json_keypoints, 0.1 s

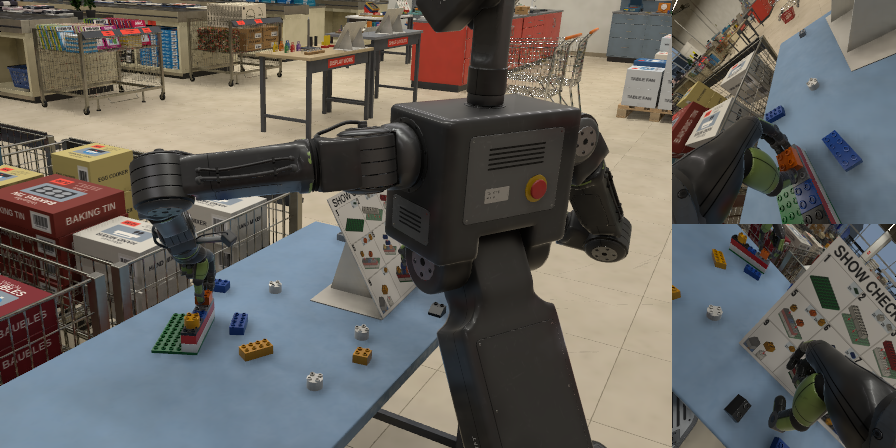R 311 -118 99, 0 0 -100, 71 71 0, 26, tips 16 18 106, 16 76 108, 6 43 74, -10 40 67, -21 39 60. L 452 370 78, 0 -2 -100, -84 55 -1, 26, tips 15 -27 124, 23 -68 125, 7 -67 125, -10 -43 56, -22 -42 51. Base. Camera -860 770 748, 82 -45 -35, -48 -88 2
{"right": {"points": [311.1, -117.6, 218.9, 294.3, -133.8, 99.0, 327.1, -101.2, 98.9], "thumb": [16.0, 18.4, 106.3], "index": [16.4, 75.8, 107.6], "middle": [6.4, 43.3, 74.1], "ring": [-10.2, 40.4, 66.5], "little": [-21.2, 38.7, 59.7]}, "left": {"points": [451.6, 372.8, 198.1, 432.7, 382.9, 77.8, 471.1, 357.8, 78.4], "thumb": [14.9, -26.6, 124.0], "index": [23.2, -67.5, 124.8], "middle": [6.6, -67.3, 124.8], "ring": [-10.5, -43.1, 55.6], "little": [-22.0, -41.5, 50.8]}, "base": [0.0, 0.0, 0.000]}

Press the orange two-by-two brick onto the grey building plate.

{"right": {"points": [311.0, -117.7, 218.9, 294.2, -134.0, 98.9, 327.2, -101.1, 98.9], "thumb": [16.9, 17.7, 106.0], "index": [16.4, 75.9, 107.6], "middle": [6.4, 43.3, 74.2], "ring": [-10.3, 40.4, 66.5], "little": [-21.8, 39.4, 59.0]}, "left": {"points": [451.4, 374.1, 195.1, 439.0, 379.2, 74.8, 464.9, 362.3, 75.4], "thumb": [18.1, -53.8, 114.2], "index": [21.6, -54.1, 120.9], "middle": [5.9, -53.6, 119.7], "ring": [-10.7, -43.5, 55.3], "little": [-21.5, -41.5, 50.7]}, "base": [0.1, -0.2, 0.000]}
